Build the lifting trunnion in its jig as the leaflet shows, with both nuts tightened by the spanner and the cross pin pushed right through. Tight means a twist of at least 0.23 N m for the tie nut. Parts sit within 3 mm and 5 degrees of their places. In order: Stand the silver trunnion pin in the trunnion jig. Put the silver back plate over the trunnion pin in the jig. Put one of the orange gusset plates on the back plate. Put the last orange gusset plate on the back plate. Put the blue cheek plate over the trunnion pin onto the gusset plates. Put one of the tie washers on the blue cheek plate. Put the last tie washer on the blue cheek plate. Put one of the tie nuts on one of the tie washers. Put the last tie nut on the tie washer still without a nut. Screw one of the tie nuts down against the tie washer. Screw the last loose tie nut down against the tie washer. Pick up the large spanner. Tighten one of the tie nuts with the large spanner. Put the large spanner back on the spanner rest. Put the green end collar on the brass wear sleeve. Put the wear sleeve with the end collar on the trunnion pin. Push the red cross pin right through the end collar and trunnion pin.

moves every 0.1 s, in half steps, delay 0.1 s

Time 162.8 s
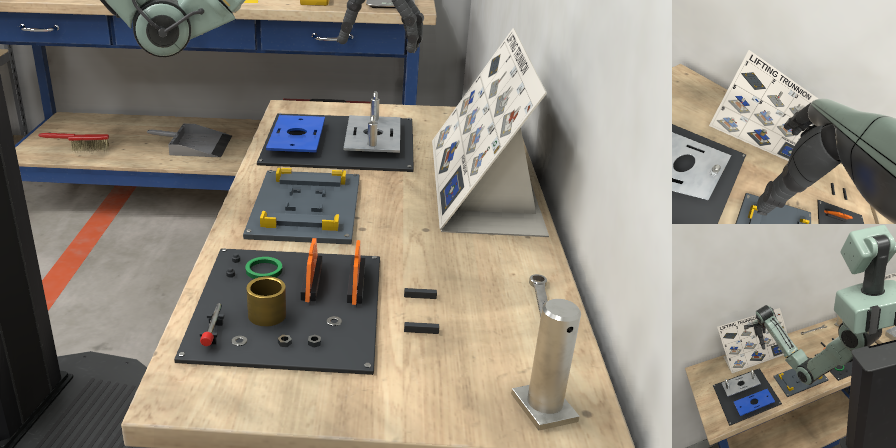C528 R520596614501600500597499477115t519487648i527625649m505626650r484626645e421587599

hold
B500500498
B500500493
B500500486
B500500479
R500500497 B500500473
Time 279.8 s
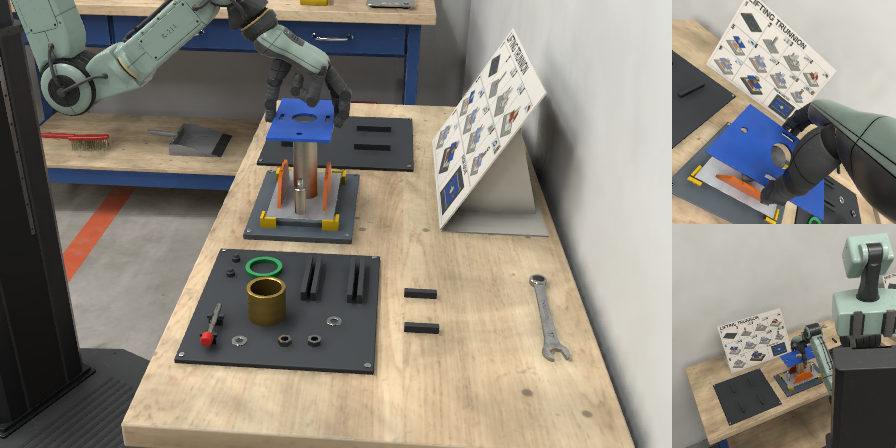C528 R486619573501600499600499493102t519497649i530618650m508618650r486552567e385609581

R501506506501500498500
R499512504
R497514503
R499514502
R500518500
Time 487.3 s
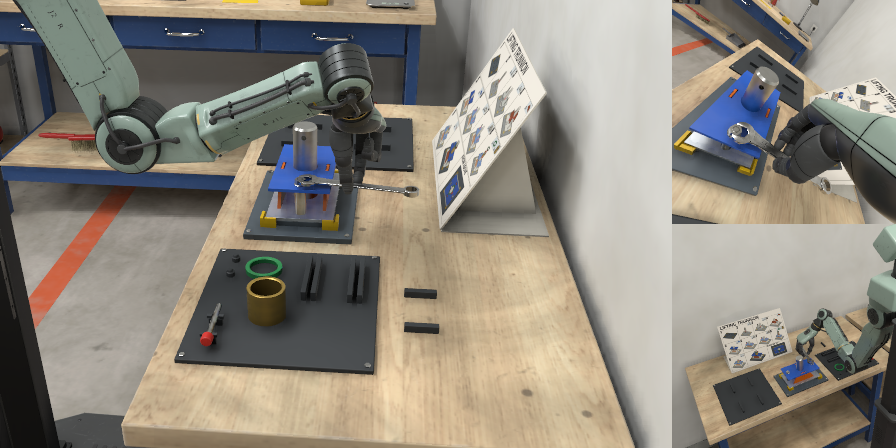C528 R507640549501600504522496597012t519540648i530571650m508571650r487552567e423612526

R487498500
R487498500
hold
hold
R499498502
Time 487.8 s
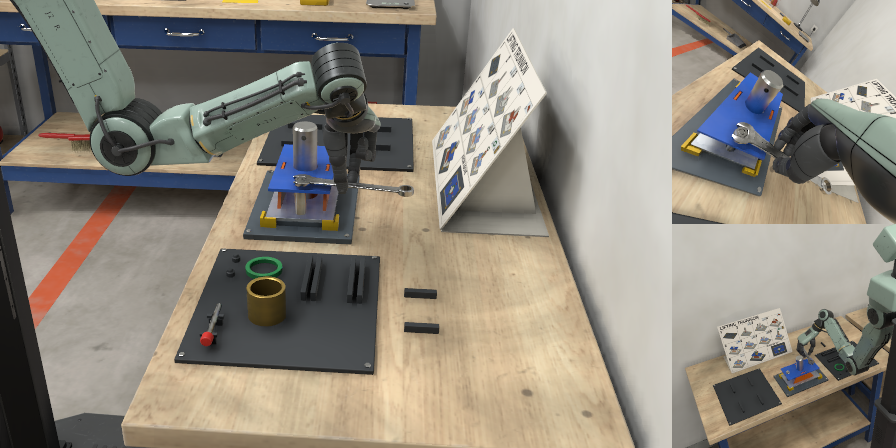C528 R505640549501600504522496597012t519540648i530571650m508571650r487552567e421613526

hold
hold
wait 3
R497500497500504500500
R495498493500510500500
R495498491500514500500m499488494
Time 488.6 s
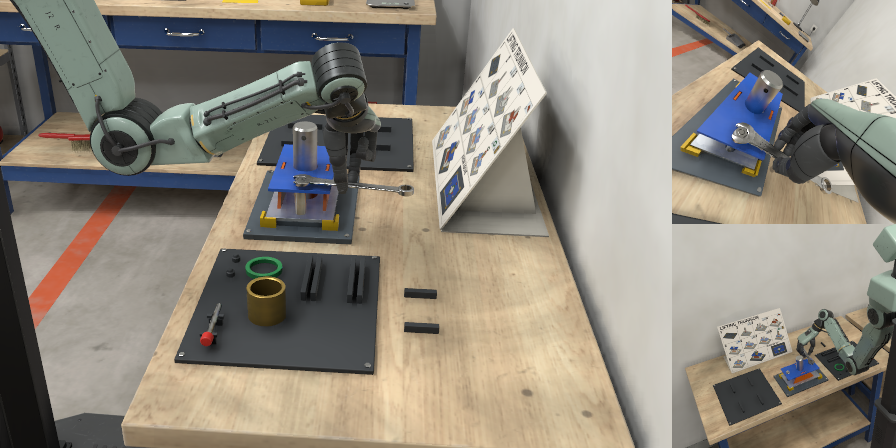C528 R505640549501600504525496597012t519540648i530571650m508571650r487552567e421613526

R494498488500516500500
R493498489500516500500
R495500491500516500500
R494502488500518500500
R493500489500518500500
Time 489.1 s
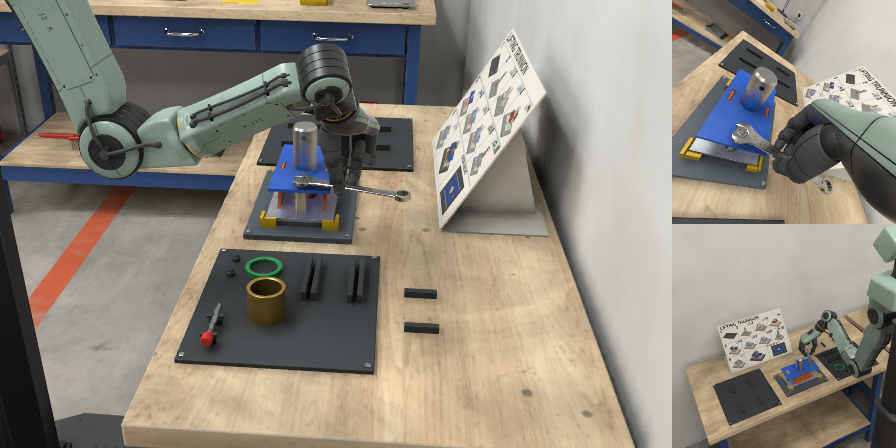C528 R504640546502600504539496592012t519540648i530571650m508571650r487552567e415615526

R493498489500516500500
R493500489500516500500
R492502491500516500500
R492500491500516500500
R492500491499516502500
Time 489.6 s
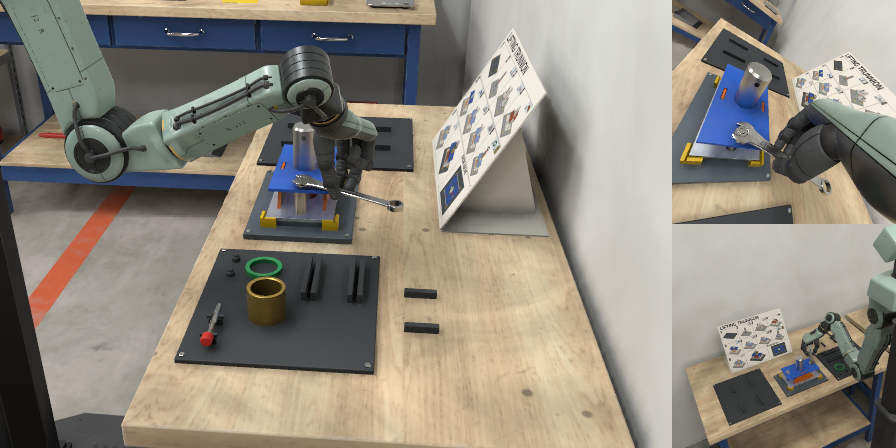C528 R503640543502600504553496585012t519540648i530571650m508571650r487552567e410616526

R490500490499518502500
R492496491498518499500
R492498491498516499500
R492500491500516500500
R494500492500516500500
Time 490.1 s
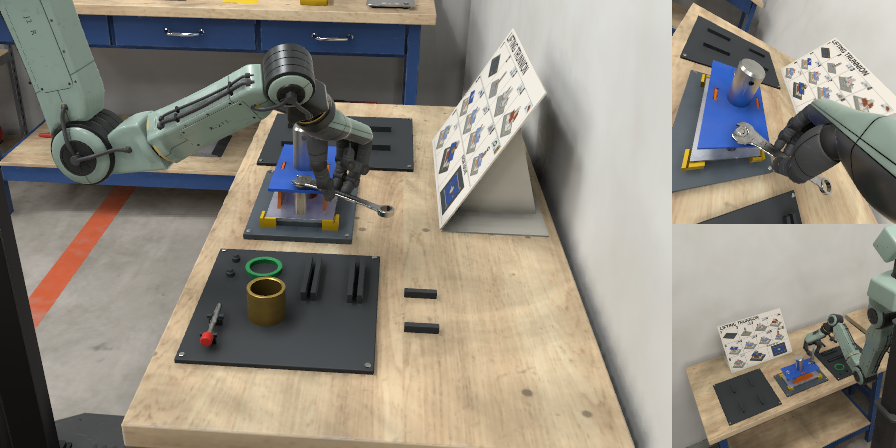C528 R501640541503600502566496575012t519540648i530571650m508571650r487552567e405617527

R491500492500516500500
R491500492500516500500
R491500492500516500500
R488500493500518500500
R489498494500518500500
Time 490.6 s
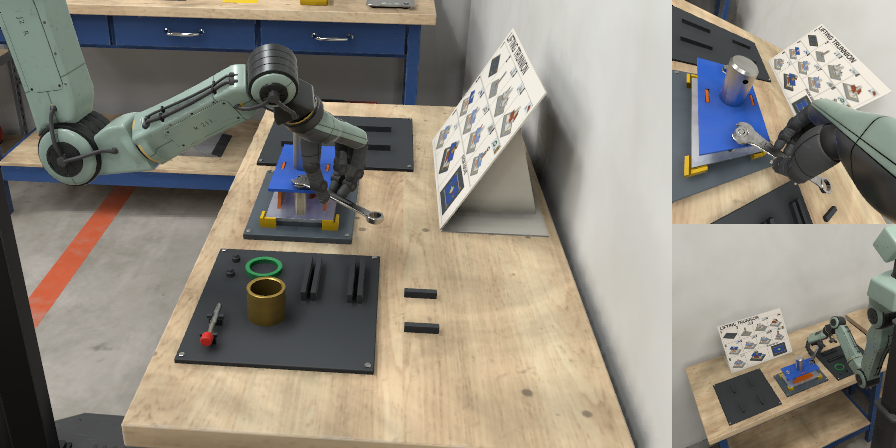C528 R499640538503600502577496564012t519540648i530571650m508571650r487552567e399618528

R489498494500516500500
R488500493500516500500
R488498493498516499500
R488498493498516499500
R489500494500516500500
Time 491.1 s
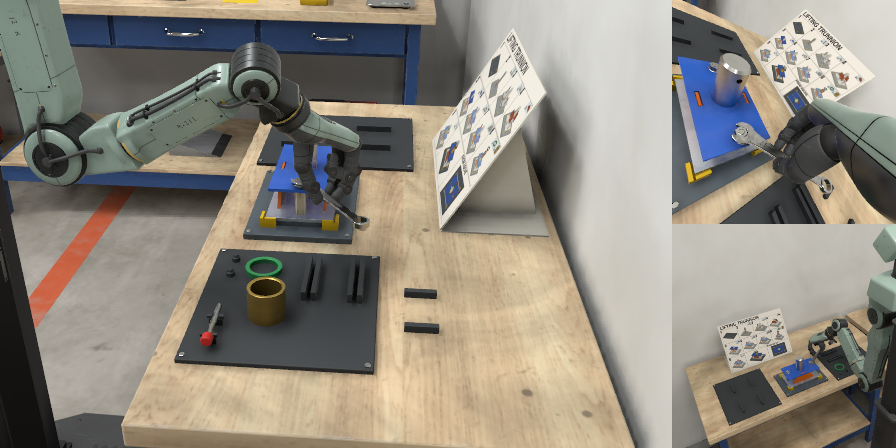C528 R496640537504600502586496551012t519541648i530571650m508571650r487552567e393619529

R491500495500516500500
R487500494500518500500t504522493i499488496
R485500493500518500500
R487498494500516500500
R485498496499516502500
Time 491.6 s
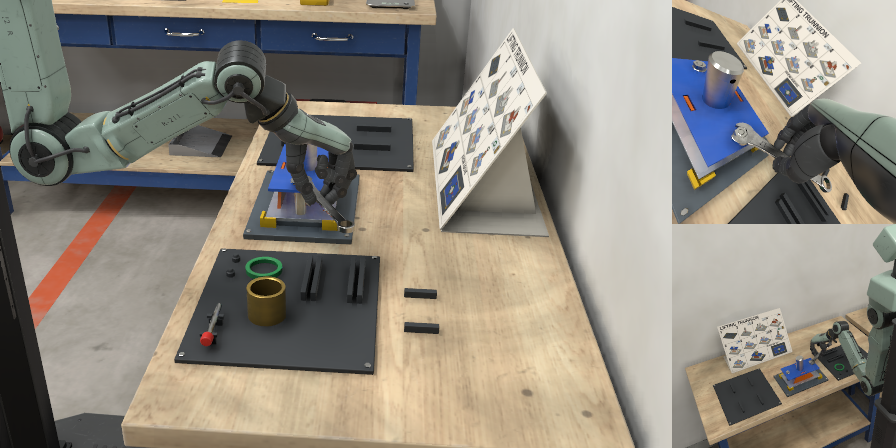C528 R494640535504600501593496537012t519541648i531572650m508572650r487552567e387619530

R485500496499518502500
R484500497500516500500
R484498497500516500500
R500498500500498500500m498486493
hold
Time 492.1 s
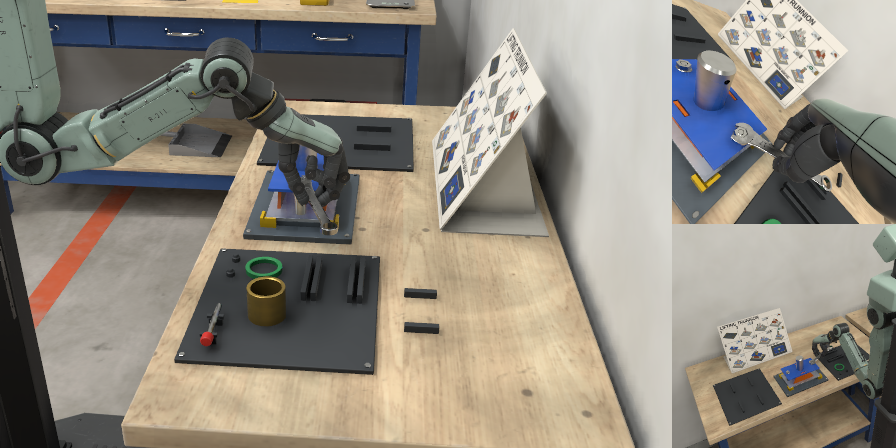C528 R491640534504600501597496523012t519541648i531572650m508572650r487552567e384619530

hold
Rt504522492m500488495
hold
hold
R497500500500504500500t501514494i498493497
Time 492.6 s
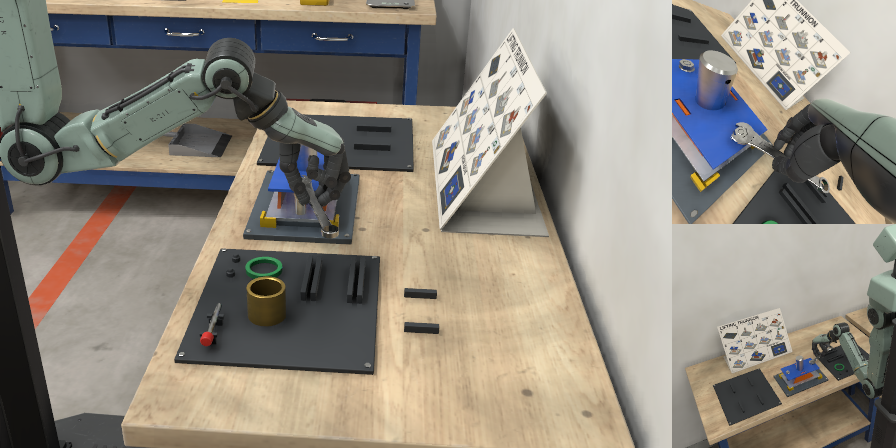C528 R492639534504600501596496527000t522553645i530565648m507562646r487552567e385619530

R494502498500510500500i498493498m500497499
R500500500500500500500t498489504i501504502m501507504r500496512
Rt498492504i501501502m501503504
Rt499495503i501499501m501501503
Rt500502501i500496500m500497501
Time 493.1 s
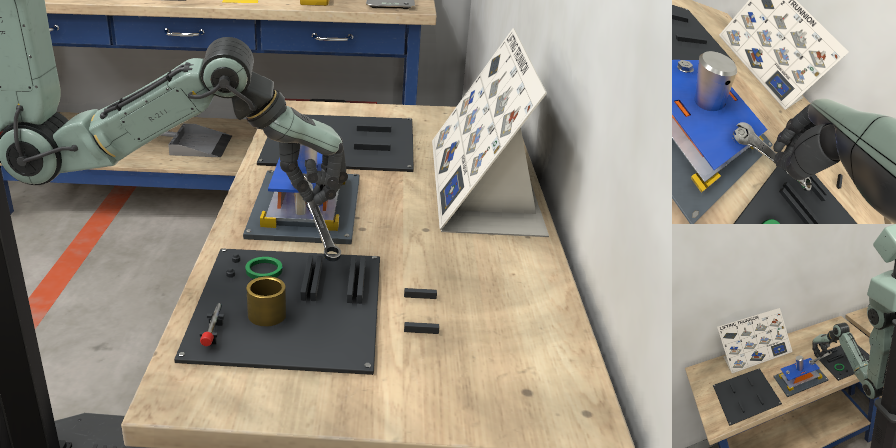C528 R491639534504600501596496526001t519546648i531567650m508566649r487548578e384619530

Ri500495500m500497500
Rt500501500i500499500m500499500
Rt500497500i500503500m500503500
Rt500491500i500511500m500510500
Rt500485500i500515500m500516500
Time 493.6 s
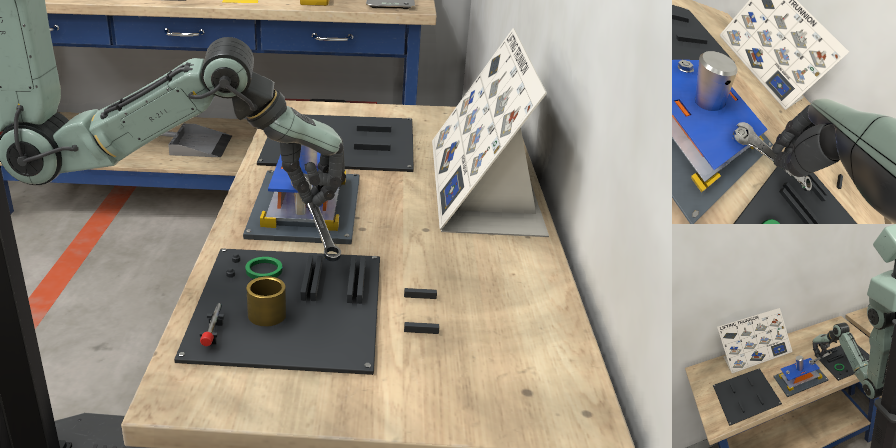C528 R491639534504600501596496526000t520547648i531565650m508565650r487548579e384619530

Rt500486500i500513500m500514500
hold
Rt500497500
hold
hold
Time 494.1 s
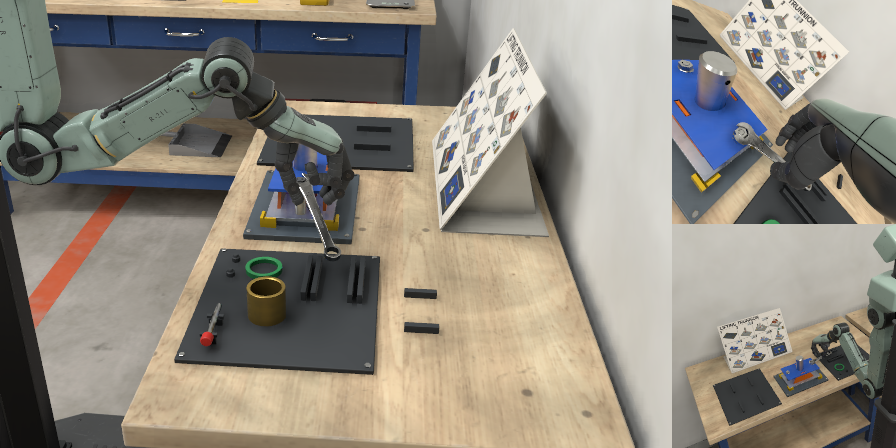C528 R491639534504600501596496526030t520532648i531580650m508581650r487548579e384619530

R501502498504498501500
R503502497510496503500
R504502493519496505500
R504504488526494506500
R504504488526494506500
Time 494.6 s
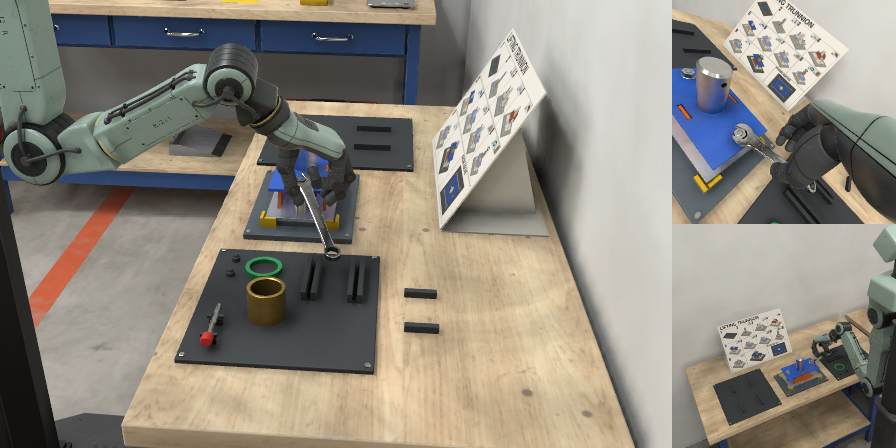C528 R492640534500599514596495529030t520532648i531580650m508581650r487548579e388619530

R505502491522494505500
R501508498515496504500
R500516503507498504500
R499520504
R499518504
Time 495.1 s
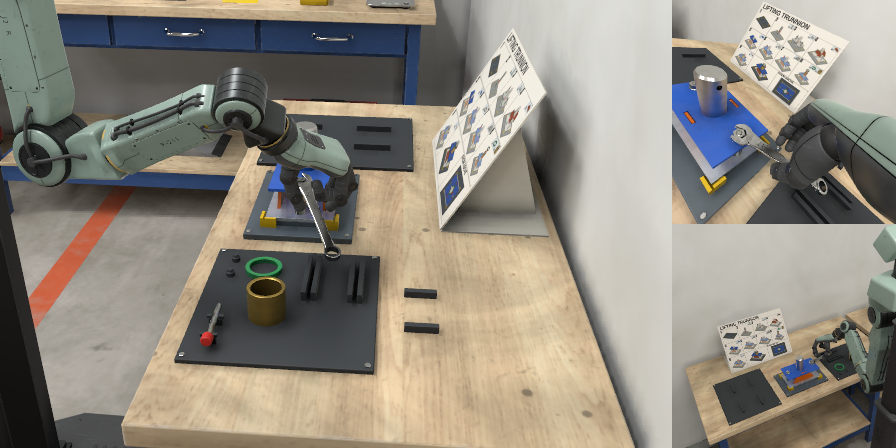C528 R492643533496596526595495532030t520532648i531580650m508581650r487548579e391619529

R499514504
R499506502
hold
hold
R500502500
hold
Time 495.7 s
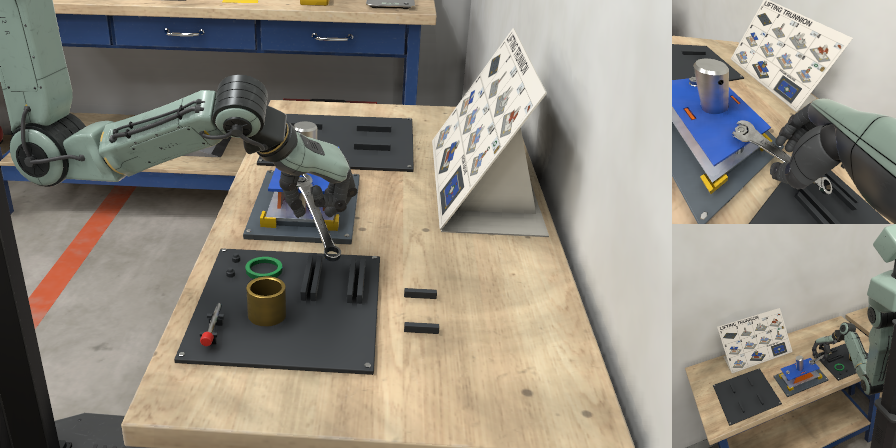C528 R492645534496596526595495532030t520532648i531580650m508581650r487548579e390619529

hold
Rt500502500i500498500m500498500
Rt500505500i500495500m500495500
Ri500495500
Rt500504500i500495500m500495500
Rt500503500i500495500m500495500
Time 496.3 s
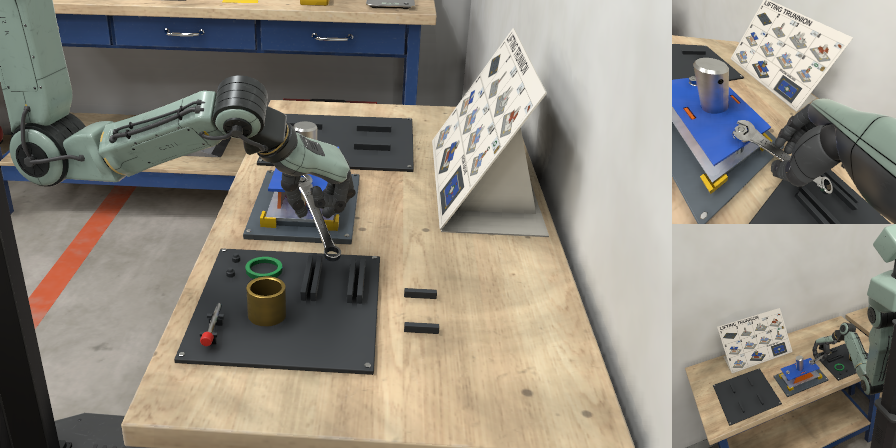C528 R492645534496596526595495532020t520537648i531575650m508576650r487548579e389619529

Rt500503500i500497500m500495500
Rt500504500i500500499m500495500
Rt500501500m500500499
Rt500508498i499494499m500496498r500500499
Rt501517495i498489498m499491496r500500497
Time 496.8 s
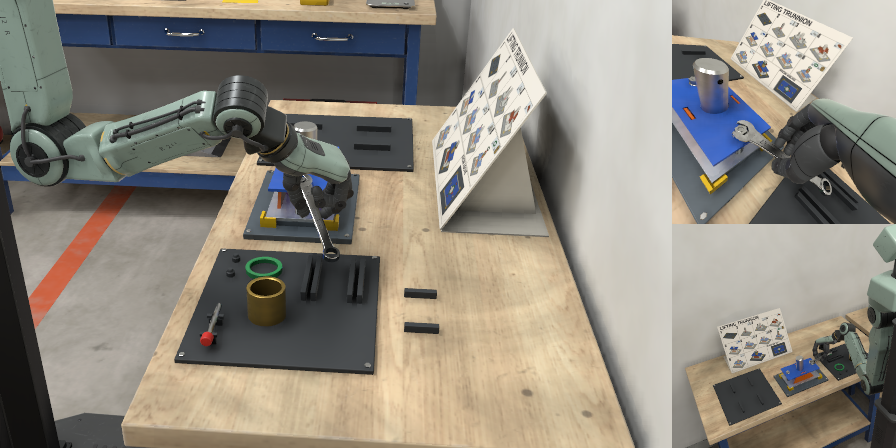C528 R492645534496596526595495532015t520540649i531574650m508573650r487548579e390619529

Rt502523491i498485495m499487494r500500496
Ri498487495r500500496
Rt502523491i498486495m500487494r500500497
Rm499488495r500500497
Rm499488495r500501497
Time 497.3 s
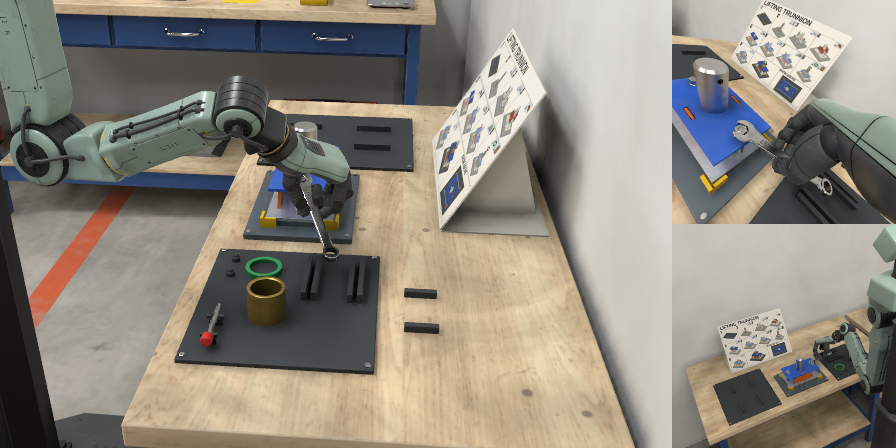C528 R492645534496596526595495532012t520541648i531572650m508571649r487548573e389619529

hold
Rr500501497
hold
R497496500494500498500r500501497
R496492502488500496500
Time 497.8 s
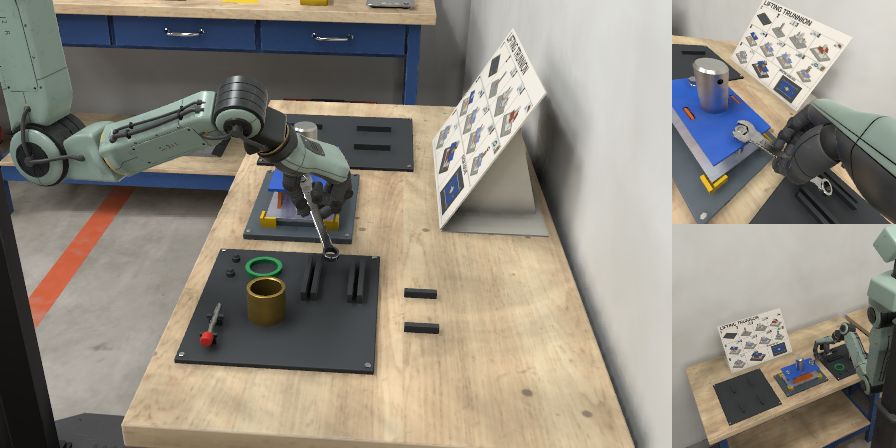C528 R492645534497597524595495532012t520541648i531572650m508571649r487550569e389619529

R497490503487498494500
R497488503485498496500r500502499
R499488504484498495500
R499488504485498493500
R497488503487498494500
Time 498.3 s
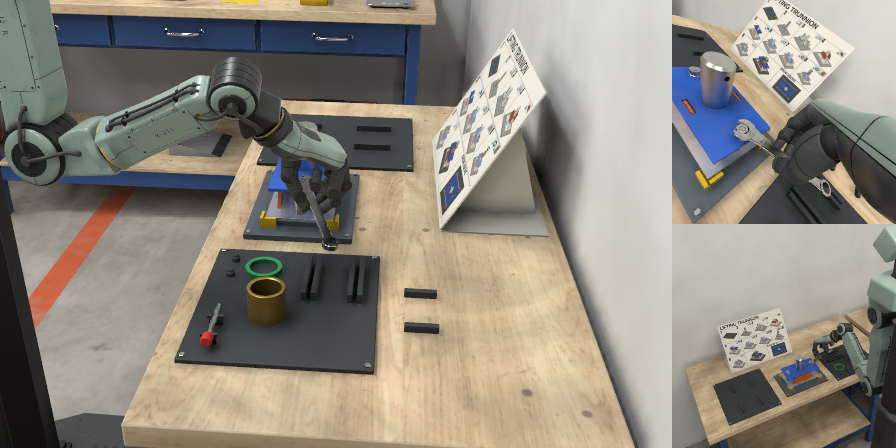C528 R492642534502599510594495533012t520541648i531572650m508571650r487552567e386619530

R499490502488498496500
R500492503490498497500
R500494503494498498500
hold
R500500500498500499500
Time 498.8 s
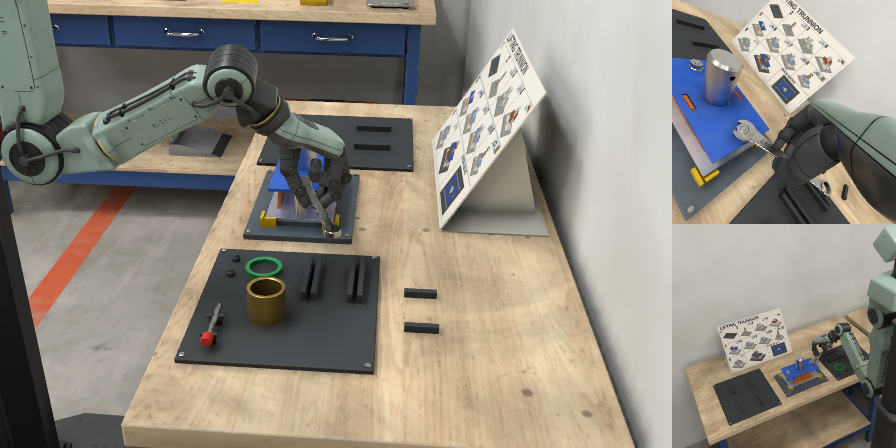C528 R492641534505600503594494535012t520541648i531572650m508571650r487552567e385619530

hold
hold
R494498498500506500500
R490498497500512500500
R488500498500514500500
